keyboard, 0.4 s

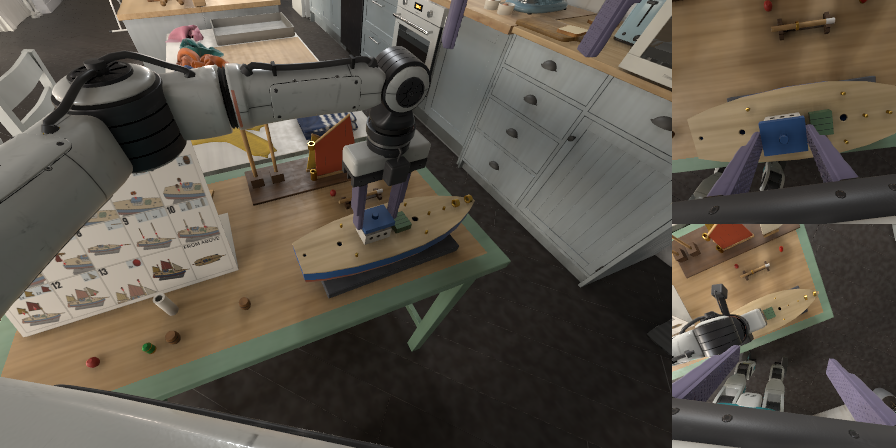R 190 98 329, 0 100 0, 99 0 -16, 128. L 77 412 357, 0 100 0, 93 0 37, 64. Base. Head 9 51. Camera 572, 0 77 63, 100 0 0

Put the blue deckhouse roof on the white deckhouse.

L> f2 x5
